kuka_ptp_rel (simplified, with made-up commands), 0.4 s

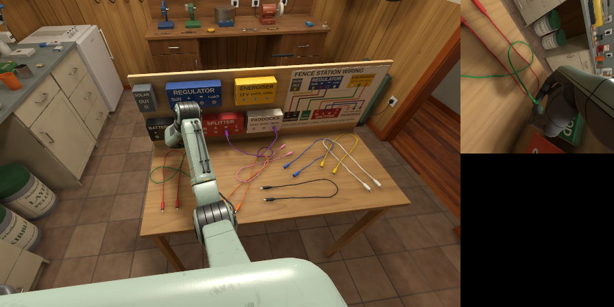R joints -100 45 73 13 -89 -83, -72 720 104, 33 44 -84, -94 13 -31, 0, tips 23 42 129, 25 69 131, 8 54 77, -13 51 69. Torso joints 624. Base. Head 83 48. Camera 39 79 742, 8 66 -74, 99 -12 0

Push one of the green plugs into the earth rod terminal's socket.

PTP_REL {A1 1.26, A2 2.79, A3 -5.55, A4 4.19, A5 0.55, A6 -8.86}
SET_thumb({thumb_x -0.9, thumb_y 0.0, thumb_z 0.8})
SET_index({index_x 0.1, index_y -0.2, index_z -0.8})
SET_middle({middle_x 0.0, middle_y 0.3, middle_z -1.3})
SET_ring({ring_x 0.0, ring_y 1.0, ring_z -1.2})
